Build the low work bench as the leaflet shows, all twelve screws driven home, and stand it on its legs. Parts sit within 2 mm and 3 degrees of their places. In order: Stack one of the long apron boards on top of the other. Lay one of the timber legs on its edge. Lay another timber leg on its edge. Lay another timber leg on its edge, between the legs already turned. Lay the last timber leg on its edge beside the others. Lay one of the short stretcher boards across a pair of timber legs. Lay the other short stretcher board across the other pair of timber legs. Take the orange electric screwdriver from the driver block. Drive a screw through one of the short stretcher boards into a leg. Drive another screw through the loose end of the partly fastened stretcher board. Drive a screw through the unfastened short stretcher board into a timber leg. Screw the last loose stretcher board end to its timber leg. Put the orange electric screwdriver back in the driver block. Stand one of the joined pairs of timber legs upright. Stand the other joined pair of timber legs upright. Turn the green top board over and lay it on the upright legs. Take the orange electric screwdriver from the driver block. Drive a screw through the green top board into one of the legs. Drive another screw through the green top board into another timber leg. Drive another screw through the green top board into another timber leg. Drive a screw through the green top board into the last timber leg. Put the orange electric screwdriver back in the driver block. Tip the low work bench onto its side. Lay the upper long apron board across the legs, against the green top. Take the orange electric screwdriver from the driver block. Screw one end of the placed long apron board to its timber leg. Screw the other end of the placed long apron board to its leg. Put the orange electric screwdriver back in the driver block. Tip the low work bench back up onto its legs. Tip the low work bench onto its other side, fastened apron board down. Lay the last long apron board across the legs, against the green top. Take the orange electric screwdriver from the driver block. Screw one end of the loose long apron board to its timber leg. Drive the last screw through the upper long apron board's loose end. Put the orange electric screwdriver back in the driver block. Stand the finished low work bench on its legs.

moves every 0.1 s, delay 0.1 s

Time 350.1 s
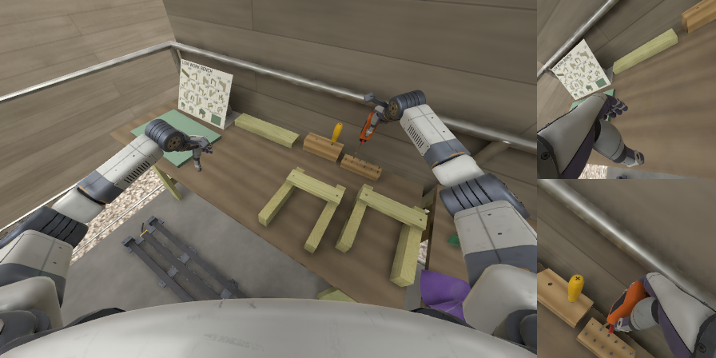C552 R603614408491599515539490591038t512516628i521569629m502568625r490542558l478541553e607577296 L435626374499600500482499402084t515502625i521404626m504404625r488403622l473404607e384588282 E500552

R500507499
R499506499
R499505499
R500506499
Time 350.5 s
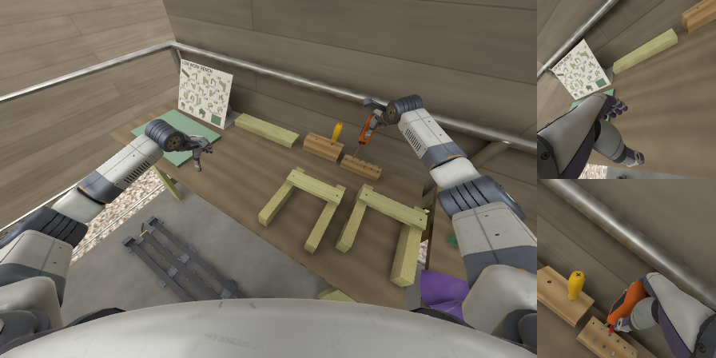C552 R603617408491599515539490591038t512516628i521569629m502568625r490542558l478541553e606579296 L435626374499600500482499402084t515502625i521404626m504404625r488403622l473404607e384588282 E500552

R500507500
hold
hold
hold
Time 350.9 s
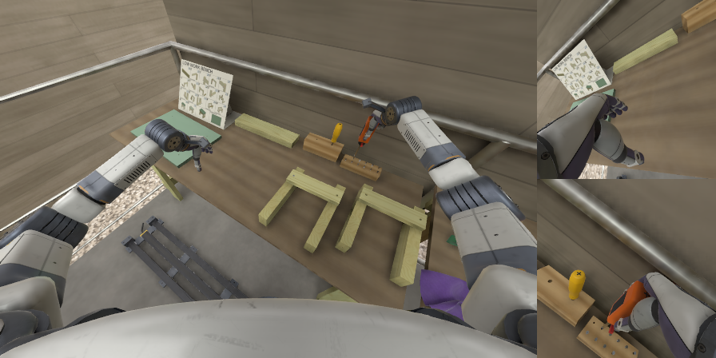C552 R603618409491599515539490591038t512516628i521569629m502568625r490542558l478541553e606579296 L435626375499600500482500402084t515502625i521404626m504404625r488403622l473404607e385588282 E500552

hold
R501505500500501500500
hold
hold
